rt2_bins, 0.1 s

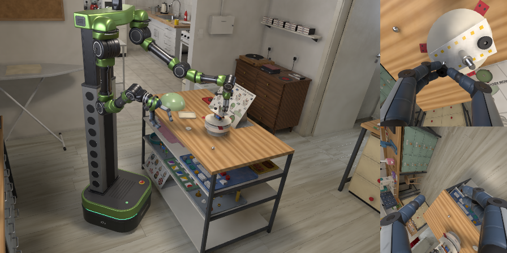R 505 -362 325, 62 -12 -78, -78 -1 -62, 72, tips 0 -45 145, 12 44 147, -12 44 147. L 739 237 205, 2 -7 -100, -26 96 -7, 12, tips 0 15 143, 12 -12 145, -12 -16 145. Base. Camera 1010 -1755 1093, -22 86 -47, 95 29 9

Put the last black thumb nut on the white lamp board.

0 128 128 128 128 128 128 108 128 128 128 128 128 128 128 128 128 128 128 128 128 128 128 255 128 128 128 128 128 128 128 128 128 128 128 128
